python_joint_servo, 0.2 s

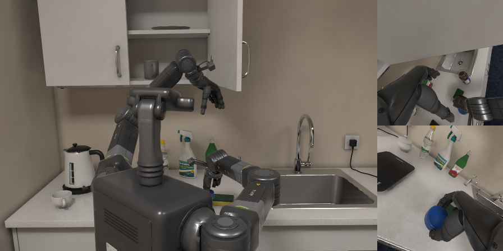R joints 92 -16 -92 56 -105 50 -144, 505 276 999, -4 14 -99, 72 69 7, 59, tips 15 6 124, 24 80 125, 6 80 125, -10 40 65, -22 39 59. L joints 128 39 -71 80 84 -103 44, 484 224 1373, 7 -7 -99, -100 -4 -7, 96, tips 15 12 123, 21 -106 124, 4 -106 125, -13 -107 122, -28 -104 102. Torso joints 306. Camera -441 -596 1560, 68 70 -20, 72 -70 -2
right.servo_j([1.613, -0.271, -1.598, 0.973, -1.828, 0.870, -2.508])
right.gripper.move(0.059)
right.move_thumb(0.015, 0.006, 0.124)
right.move_index(0.024, 0.080, 0.125)
right.move_middle(0.006, 0.080, 0.125)
right.move_ring(-0.010, 0.040, 0.065)
right.move_little(-0.022, 0.039, 0.059)
left.servo_j([2.231, 0.687, -1.245, 1.401, 1.475, -1.802, 0.768])
left.gripper.move(0.096)
left.move_thumb(0.015, 0.012, 0.123)
left.move_index(0.021, -0.106, 0.124)
left.move_middle(0.004, -0.106, 0.125)
left.move_ring(-0.013, -0.107, 0.122)
left.move_little(-0.028, -0.104, 0.102)
torso.move(0.306)

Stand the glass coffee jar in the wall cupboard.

right.servo_j([1.669, -0.126, -1.561, 1.175, -1.794, 0.915, -2.495])
right.gripper.move(0.042)
right.move_thumb(0.019, 0.053, 0.113)
right.move_index(0.022, 0.057, 0.120)
right.move_middle(0.005, 0.059, 0.118)
right.move_ring(-0.010, 0.040, 0.062)
right.move_little(-0.020, 0.039, 0.057)
left.servo_j([2.151, 0.803, -1.212, 1.590, 1.431, -1.675, 0.936])
